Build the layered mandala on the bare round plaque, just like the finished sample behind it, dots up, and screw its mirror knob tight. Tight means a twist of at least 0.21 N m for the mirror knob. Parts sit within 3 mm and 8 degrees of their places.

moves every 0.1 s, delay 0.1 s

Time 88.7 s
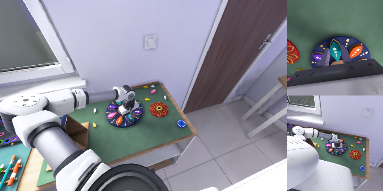C545 R477660356500600500415500447035e418563299

hold
hold
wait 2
R501502501
R501505501499500500500
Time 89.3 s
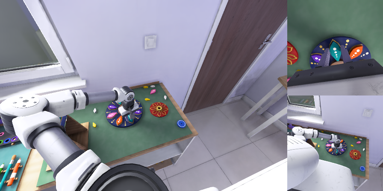C545 R476661356500600500415500447035e418563298

R501506501
R500506500
R501505500
R501504500
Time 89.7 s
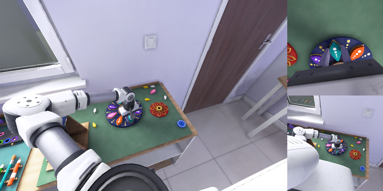C545 R477663356500600499415500447035e418565299

R500504500
R500503500
R500502500
hold
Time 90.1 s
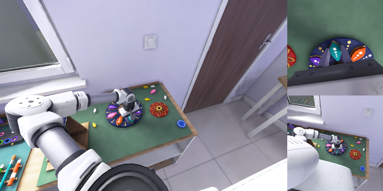C545 R477664356500600499415500447035e418566300

hold
R500501500500500501514
R500501500500500501506
hold
hold
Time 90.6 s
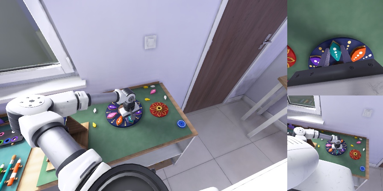C545 R477664356500600499415499447038e419566300

hold
hold
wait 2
R500488500
R501475503
